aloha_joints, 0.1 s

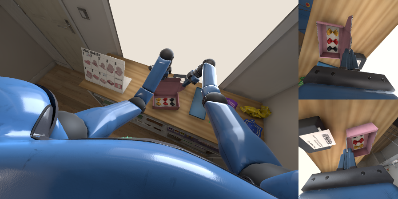R joints 1 50 36 26 -97 -100, 652 -131 164, -18 44 -88, -98 -19 11, 2. L joints -19 35 81 -3 -110 -61, 615 45 239, 11 2 -99, 97 20 12, 2. Torso joints 807. Camera 93 16 874, 45 11 -88, 24 -97 0
[-0.332, 0.606, 1.422, -0.059, -1.926, -1.062, 0.02, 0.022, 0.865, 0.623, 0.454, -1.691, -1.750, 0.02, 0.807]

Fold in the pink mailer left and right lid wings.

[-0.351, 0.556, 1.498, -0.104, -1.888, -1.060, 0.00, 0.022, 0.870, 0.609, 0.454, -1.687, -1.750, 0.00, 0.807]
